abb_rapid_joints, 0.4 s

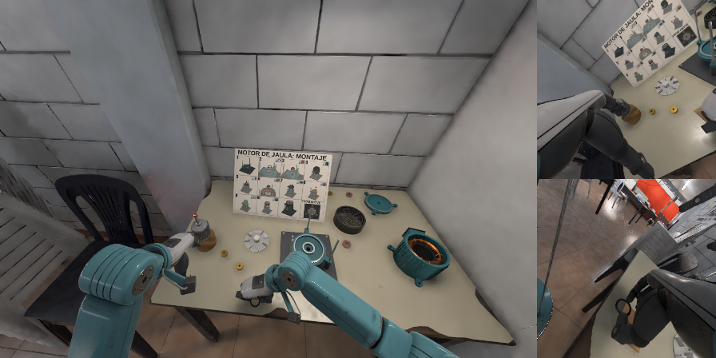R joints 20 13 -50 97 40 -65 -35, 330 30 790, 1 0 -100, 13 99 0, 14, tips 17 27 106, 17 66 108, 6 45 64. L joints 5 11 -15 144 0 -105 18, 364 190 965, 0 0 -100, -100 0 0, 96, tips 15 12 123, 21 -106 124, 4 -106 125. Torso joints 364. Base. Camera 135 -3 1431, 77 -3 -63, -4 -100 0
T_ROB_R: MoveAbsJ [20.1,13.1,-50.4,97.1,40.2,-65.1,-35.1], vmax, fine, tool0;
T_ROB_R: g_MoveTo 13.5;
T_ROB_R: Set_thumb [17.2,26.7,106.1];
T_ROB_R: Set_index [17.4,65.7,107.5];
T_ROB_R: Set_middle [6.4,44.7,64.1];
T_ROB_L: MoveAbsJ [4.7,10.9,-14.6,143.8,-0.4,-105.4,18.0], vmax, fine, tool0;
T_ROB_L: g_MoveTo 96.0;
T_ROB_L: Set_thumb [15.1,12.0,123.1];
T_ROB_L: Set_index [21.2,-105.7,124.2];
T_ROB_L: Set_middle [4.1,-106.2,125.3];
Set_torso [363.8];
Set_base [0.0,0.0,0.0];

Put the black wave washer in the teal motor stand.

T_ROB_R: MoveAbsJ [27.0,16.1,-46.6,108.2,48.1,-78.4,-31.0], vmax, fine, tool0;
T_ROB_R: g_MoveTo 10.3;
T_ROB_R: Set_thumb [17.1,28.8,105.3];
T_ROB_R: Set_index [17.4,62.0,106.2];
T_ROB_R: Set_middle [6.4,44.7,64.0];
